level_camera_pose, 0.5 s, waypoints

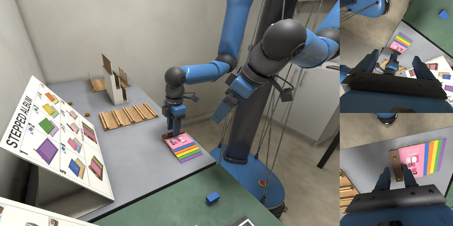R 22 413 577, 0 100 -1, 49 -1 -87, 36. L 169 242 442, -27 91 32, -64 8 -76, 94. Base. Camera 458, 1 50 87, 100 -2 0
R506603394500600499549499413036 L542560360473591532436508424094 B500500500

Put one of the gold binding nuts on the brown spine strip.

R485586408496600497544499410043
